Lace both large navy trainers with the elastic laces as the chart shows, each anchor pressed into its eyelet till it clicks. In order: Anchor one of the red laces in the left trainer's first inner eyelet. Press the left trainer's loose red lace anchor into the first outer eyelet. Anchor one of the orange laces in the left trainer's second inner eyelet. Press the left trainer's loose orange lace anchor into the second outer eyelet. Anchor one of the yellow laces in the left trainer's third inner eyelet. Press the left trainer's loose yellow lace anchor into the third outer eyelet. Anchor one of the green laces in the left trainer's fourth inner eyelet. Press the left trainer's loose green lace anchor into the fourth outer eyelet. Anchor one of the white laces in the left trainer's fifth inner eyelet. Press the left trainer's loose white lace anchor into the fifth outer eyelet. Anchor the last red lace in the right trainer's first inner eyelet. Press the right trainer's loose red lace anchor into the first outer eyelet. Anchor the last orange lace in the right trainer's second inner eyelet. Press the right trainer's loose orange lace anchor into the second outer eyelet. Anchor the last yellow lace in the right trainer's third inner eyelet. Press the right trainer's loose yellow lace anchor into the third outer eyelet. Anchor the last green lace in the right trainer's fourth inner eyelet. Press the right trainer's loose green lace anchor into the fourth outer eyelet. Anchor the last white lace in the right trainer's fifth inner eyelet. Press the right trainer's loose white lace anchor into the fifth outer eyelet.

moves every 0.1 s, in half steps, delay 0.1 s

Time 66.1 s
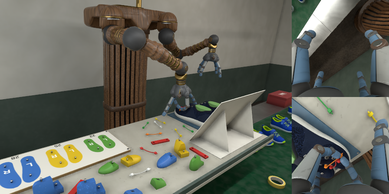C518 R562623577510599511447496585006t500488663i635500667m500513663r371500670e485511504 L639585703500600500421500438196t500610679i610500679m500390679r390500679e580556778

R492482498502488480500
R493480500503486475500t500502498i503500498
R497482499504486472500t500503498i503500498r501500501
R503486501503488470500i502500499m500495497r504500502
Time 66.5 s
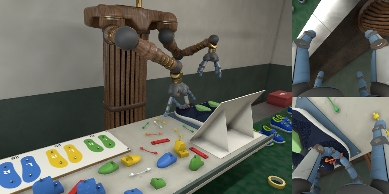C518 R561619577524596514439504579005t500488663i634500668m500513663r371500670e476511501 L639585703500600500421500438196t500610679i610500679m500390679r390500679e580556778

R507492503504490467500t500504497i499500501m501494496r507500504
R509494504504492467500i496500502r508500504
R511496503504494467500i496500503m500493495r507500504
R511496503503494470500i497500502r506500503
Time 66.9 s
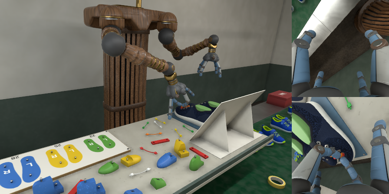C518 R564617577544588518436517575005t500488663i630500670m500513663r378500674e463518498 L639585703500600500421500438196t500610679i610500679m500390679r390500679e580556778

R508498502504496479500t500505496r505500502
R507502503503498489500
Rt500504497i499500500m501494496r502500501
R500502500501500497500t500503498m501496497r499500500
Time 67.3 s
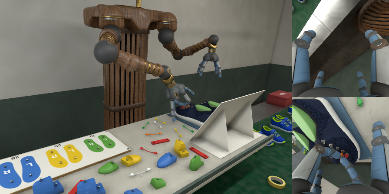C518 R567617578555581521436524573005t500488663i629500671m500513663r384500676e454527498 L639585703500600500421500438196t500610679i610500679m500390679r390500679e580556778

R497500499t500502498i500500499m501497498r494500498
Ri500500499r491500496
Rm500497498r490500495
Ri501500499r492500496
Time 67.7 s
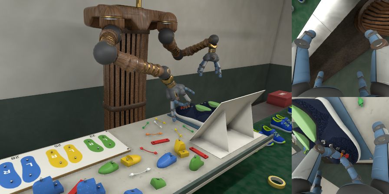C518 R567617578555581522437524574005t500488663i628500671m500513663r377500674e453528498 L639585703500600500421500438196t500610679i610500679m500390679r390500679e580556778

hold
R495498499i503500499r497500498
R492498498r497500498
hold
